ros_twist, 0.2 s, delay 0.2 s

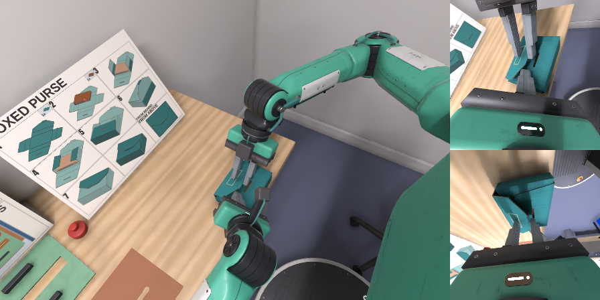R 436 -139 64, 2 47 -88, -100 1 -2, 24. L 420 -88 51, 50 -63 -60, -85 -20 -49, 0. Base. Camera 275 134 645, 34 -46 -82, -85 -52 -6

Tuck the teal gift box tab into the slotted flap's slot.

right_twist: {linear: {x: 0.001, y: -0.002, z: -0.008}, angular: {x: 0.00, y: 0.00, z: 0.00}}
right_gripper: {position: 0.023}
left_twist: {linear: {x: 0.000, y: 0.000, z: 0.000}, angular: {x: 0.00, y: 0.00, z: 0.00}}
left_gripper: {position: 0.001}
cmd_vel: {linear: {x: 0.000, y: 0.000}, angular: {z: 0.00}}
